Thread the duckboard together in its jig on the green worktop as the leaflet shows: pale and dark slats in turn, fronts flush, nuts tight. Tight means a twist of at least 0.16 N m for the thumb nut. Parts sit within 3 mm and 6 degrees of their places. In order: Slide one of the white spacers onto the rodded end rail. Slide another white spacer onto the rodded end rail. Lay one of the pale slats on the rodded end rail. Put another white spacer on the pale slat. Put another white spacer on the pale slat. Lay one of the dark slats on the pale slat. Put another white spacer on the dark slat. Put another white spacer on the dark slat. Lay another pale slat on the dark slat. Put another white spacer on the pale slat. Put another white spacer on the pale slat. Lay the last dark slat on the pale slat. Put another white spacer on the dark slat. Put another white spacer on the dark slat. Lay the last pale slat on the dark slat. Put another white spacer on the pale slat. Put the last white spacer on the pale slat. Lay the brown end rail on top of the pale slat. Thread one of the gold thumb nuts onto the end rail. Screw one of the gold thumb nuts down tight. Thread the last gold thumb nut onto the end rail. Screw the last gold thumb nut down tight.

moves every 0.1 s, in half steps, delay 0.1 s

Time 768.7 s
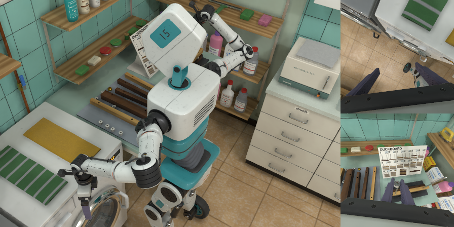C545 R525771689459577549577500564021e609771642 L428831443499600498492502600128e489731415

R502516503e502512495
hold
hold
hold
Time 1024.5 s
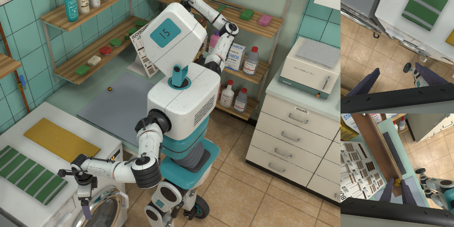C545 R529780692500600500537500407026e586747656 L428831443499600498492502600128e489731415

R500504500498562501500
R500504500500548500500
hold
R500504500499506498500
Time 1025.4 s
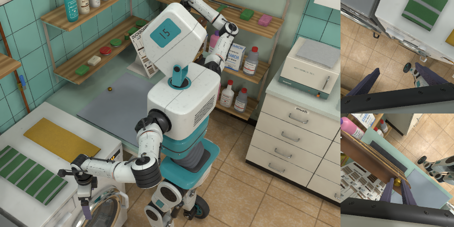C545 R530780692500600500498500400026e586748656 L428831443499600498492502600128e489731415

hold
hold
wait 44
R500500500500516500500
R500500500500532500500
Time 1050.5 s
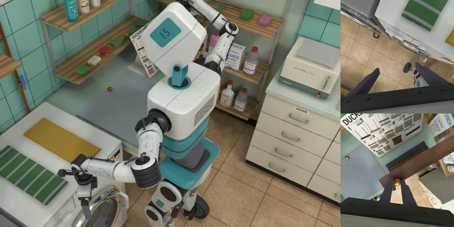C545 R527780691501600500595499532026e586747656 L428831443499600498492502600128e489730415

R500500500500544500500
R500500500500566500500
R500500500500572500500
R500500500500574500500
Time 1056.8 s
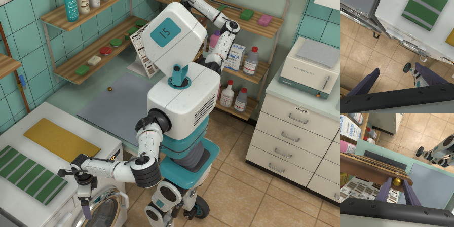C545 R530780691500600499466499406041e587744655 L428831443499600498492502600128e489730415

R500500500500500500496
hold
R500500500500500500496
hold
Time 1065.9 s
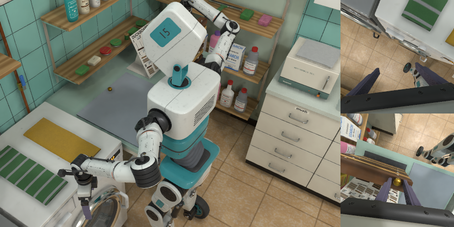C545 R530780691500600499465499407041e587744655 L428831443499600498492502600128e489730415

R500500500500500500496
hold
R500500500500500500496
hold
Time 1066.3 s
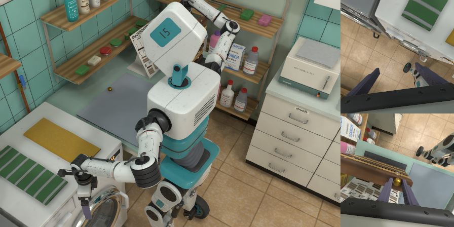C545 R530780691500600499465499407029e587744655 L428831443499600498492502600128e489730415

R500500500500500500496
hold
R500500500500500500496
hold
hold
hold
hold
hold
R500500500500500500505
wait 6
R500500500500500500514
R500500500500500500509
hold
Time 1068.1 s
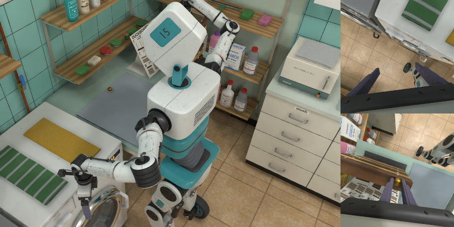C545 R530780691500600499465499406026e587744655 L428831443499600498492502600128e489730415

hold
hold
hold
R500500500500490500500
R500500500500450500500
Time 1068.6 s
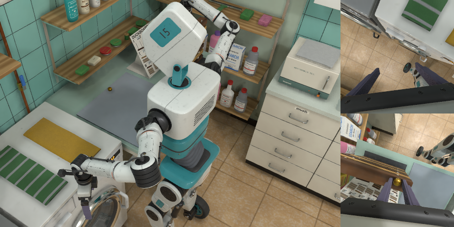C545 R530780691500600499465499407035e587744655 L428831443499600498492502600128e489730415

R500500500500412500500
R500500500500398500500
R502500499500394500500
R502500499500394500500e502498499
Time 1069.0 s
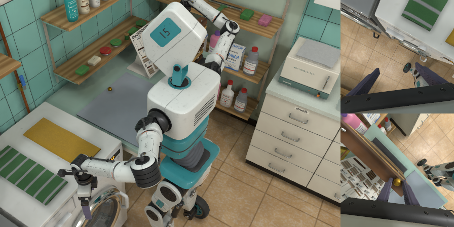C545 R529780692500600499519499402035e587745655 L428831443499600498492502600128e489730415

R500500500500394500500
R498498501500392500500
R501500502500394500500
R500500500501394502500
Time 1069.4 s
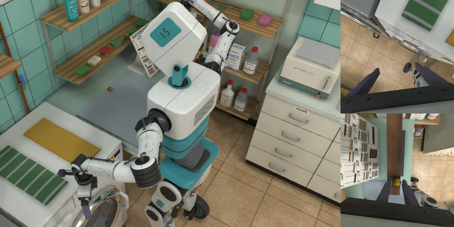C545 R528780692501600499585499447035e587745655 L428831443499600498492502600128e489730415

R500500500501394502500e502498499
R498500501502394499500
R498498501500394500500
R500500500500394500500
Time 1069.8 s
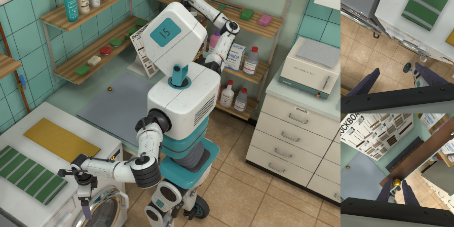C545 R527780692501600501597499524035e587745655 L428831443499600498492502600128e489730415

R502502499500394500500
R502502499500394500500e502498499
R499500498500394500500
R497498499500392500500
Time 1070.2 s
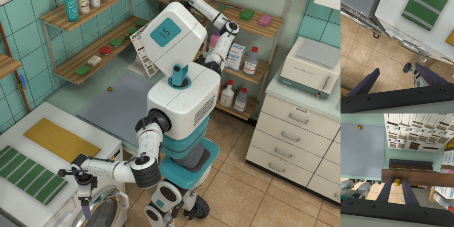C545 R527781690501600501550499587035e587745655 L428831443499600498492502600128e489730415

R500502500500392500500
R500502500500394500500
R500500500500394500500e502496499
R500500500500394500500
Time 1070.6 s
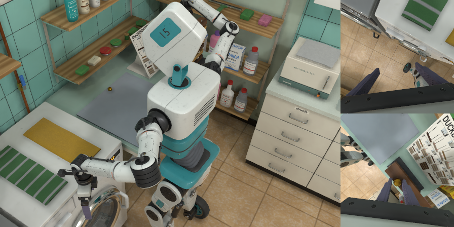C545 R527781689500600501471499596035e587746655 L428831443499600498492502600128e489730415

R498500501500394500500
R500502500500394500500
R500498500500394500500
R500498500500394500500
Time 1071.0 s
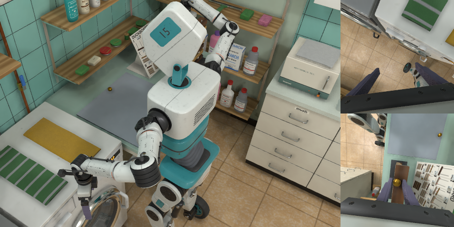C545 R529781689499600500411499545035e587746655 L428831443499600498492502600128e489730415

R500500500500404500500e499496498
R501502502500444500500
R500498500500482500500
hold
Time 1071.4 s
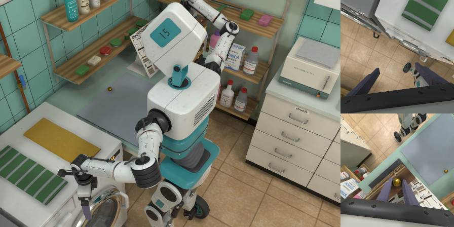C545 R530781689499600500402499482035e587746655 L428831443499600498492502600128e489731415

R500500500502500499487
hold
hold
hold
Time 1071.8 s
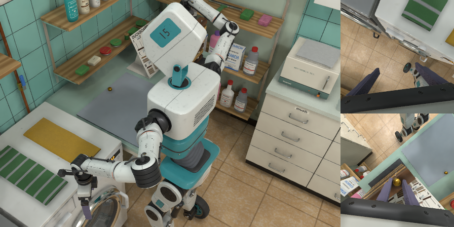C545 R530780689499600500402499480035e587746655 L428831443499600498492502600128e489731415

hold
hold
R498500501500510500500
R498500501500550500500
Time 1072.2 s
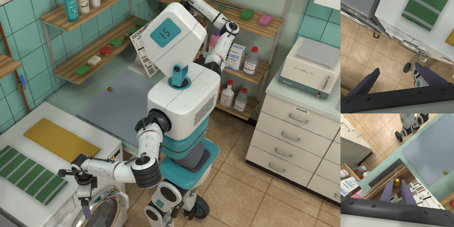C545 R530780689499600500402499481026e587746655 L428831443499600498492502600128e489731415

R500500500500592500500
R500500500500608500500
R500500500500610500500
R498500501500610500500e503494498
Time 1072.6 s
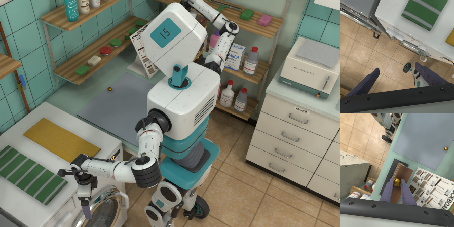C545 R529780689499600501404499527026e586746655 L428831443499600498492502600128e489731415

R498500501500610500500
R500500500501610502500
R500500500501610502500
R500500500500610500500
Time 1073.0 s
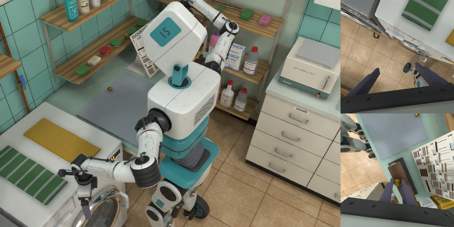C545 R528780689500600501465499594026e587745655 L428831443499600498492502600128e489730415

R498500501500610500500e501494497
R498500501500610500500
R498500501501610502500
R498500501501610502500
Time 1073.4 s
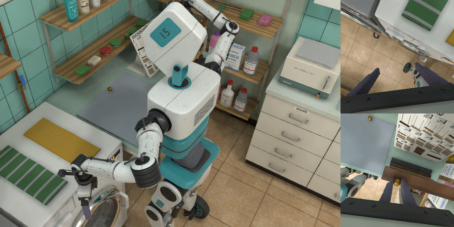C545 R527781690501600501547499588026e587745655 L428831443499600498492502600128e489730415

R500500500500610500500
R498500501500610500500e502494499
R498500501500610500500
R498500501500610500500
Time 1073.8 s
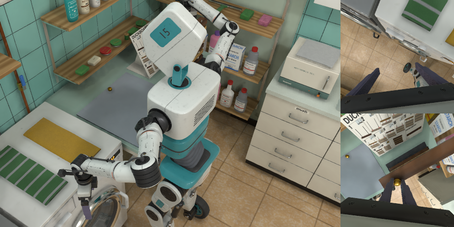C545 R527781691501600500597499525026e587745655 L428831443499600498492502600128e489730415

R500500500500610500500
R500500500500610500500
R497500499500610500500e501494497
R497500499500610500500
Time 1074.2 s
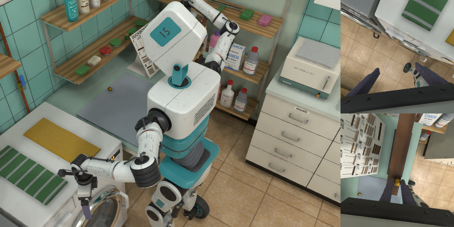C545 R528781692501600499583499444026e587745655 L428831443499600498492502600128e489730415

R497500499500600500500
R499500498500558500500
R499500498500518500500
hold
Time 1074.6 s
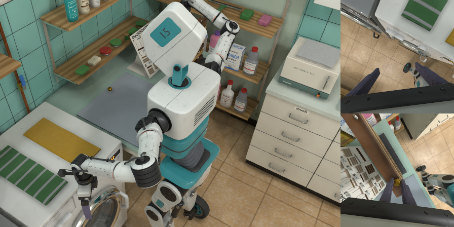C545 R529781692501600499531499405026e587745655 L428831443499600498492502600128e489730415

hold
R497500499500500500515
R497500499500500500510
hold
hold
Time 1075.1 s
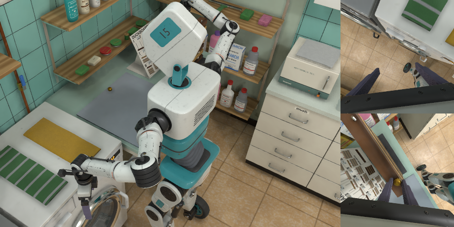C545 R529781692501600499529499404040e587744655 L428831443499600498492502600128e489730415

hold
hold
hold
R501500502
R501500502500488500500
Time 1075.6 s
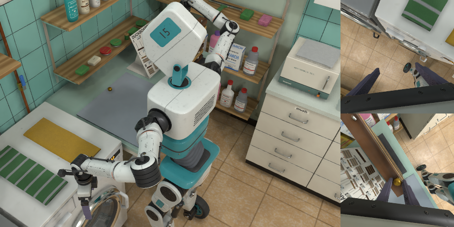C545 R529781692501600499529499404036e587744655 L428831443499600498492502600128e489730415

R501500502500448500500
R502500499500410500500
R502502499500394500500e503498498
R500502500500390500500
